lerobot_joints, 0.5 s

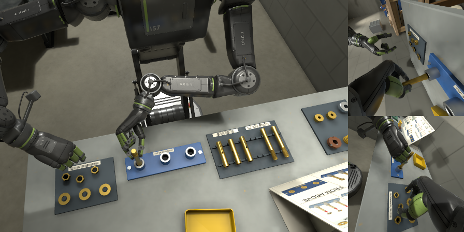R joints 48 83 -51 100 113 -63 -52, 416 -376 123, 0 0 -100, 50 87 0, 34, tips 15 13 124, 15 80 126, 6 43 74, -10 40 66, -21 39 60. L joints 61 -1 -94 101 -9 -70 6, 451 -188 114, 91 8 -40, -9 100 -1, 3, tips 16 -34 124, 17 -59 125, 7 -45 63, -10 -42 56, -22 -42 51. Torso joints 439. Base. Camera 693 -129 786, -46 12 -88, 23 97 1
{"right_j1.pos": 48.2, "right_j2.pos": 83.1, "right_j3.pos": -51.1, "right_j4.pos": 100.5, "right_j5.pos": 113.1, "right_j6.pos": -62.9, "right_j7.pos": -51.5, "right_grip.pos": 35, "right_thumb_x.pos": 14.8, "right_thumb_y.pos": 13.0, "right_thumb_z.pos": 124.1, "right_index_x.pos": 15.0, "right_index_y.pos": 80.0, "right_index_z.pos": 125.6, "right_middle_x.pos": 6.1, "right_middle_y.pos": 43.5, "right_middle_z.pos": 74.3, "right_ring_x.pos": -9.9, "right_ring_y.pos": 40.0, "right_ring_z.pos": 66.0, "right_little_x.pos": -21.4, "right_little_y.pos": 39.2, "right_little_z.pos": 59.6, "left_j1.pos": 61.1, "left_j2.pos": -1.0, "left_j3.pos": -94.0, "left_j4.pos": 101.5, "left_j5.pos": -8.6, "left_j6.pos": -70.4, "left_j7.pos": 5.6, "left_grip.pos": 3, "left_thumb_x.pos": 15.8, "left_thumb_y.pos": -33.9, "left_thumb_z.pos": 124.1, "left_index_x.pos": 16.5, "left_index_y.pos": -58.6, "left_index_z.pos": 125.2, "left_middle_x.pos": 6.7, "left_middle_y.pos": -45.2, "left_middle_z.pos": 62.8, "left_ring_x.pos": -10.5, "left_ring_y.pos": -42.2, "left_ring_z.pos": 56.5, "left_little_x.pos": -21.9, "left_little_y.pos": -41.8, "left_little_z.pos": 50.8, "t1.pos": 439.1, "forward.pos": 0.0, "left.pos": 0.0, "turn_left.pos": 0.0}

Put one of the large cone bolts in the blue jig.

{"right_j1.pos": 48.2, "right_j2.pos": 83.1, "right_j3.pos": -51.1, "right_j4.pos": 100.5, "right_j5.pos": 113.1, "right_j6.pos": -62.8, "right_j7.pos": -51.5, "right_grip.pos": 35, "right_thumb_x.pos": 14.8, "right_thumb_y.pos": 12.9, "right_thumb_z.pos": 124.1, "right_index_x.pos": 14.9, "right_index_y.pos": 80.7, "right_index_z.pos": 124.8, "right_middle_x.pos": 6.1, "right_middle_y.pos": 43.5, "right_middle_z.pos": 74.5, "right_ring_x.pos": -9.7, "right_ring_y.pos": 40.1, "right_ring_z.pos": 65.7, "right_little_x.pos": -21.2, "right_little_y.pos": 39.2, "right_little_z.pos": 59.7, "left_j1.pos": 60.4, "left_j2.pos": -0.9, "left_j3.pos": -94.4, "left_j4.pos": 101.1, "left_j5.pos": -9.5, "left_j6.pos": -69.8, "left_j7.pos": 6.2, "left_grip.pos": 0, "left_thumb_x.pos": 16.2, "left_thumb_y.pos": -44.8, "left_thumb_z.pos": 121.2, "left_index_x.pos": 17.9, "left_index_y.pos": -47.9, "left_index_z.pos": 121.4, "left_middle_x.pos": 6.6, "left_middle_y.pos": -45.2, "left_middle_z.pos": 62.7, "left_ring_x.pos": -10.7, "left_ring_y.pos": -42.4, "left_ring_z.pos": 56.4, "left_little_x.pos": -21.2, "left_little_y.pos": -41.0, "left_little_z.pos": 51.3, "t1.pos": 439.1, "forward.pos": 0.0, "left.pos": 0.0, "turn_left.pos": 0.0}
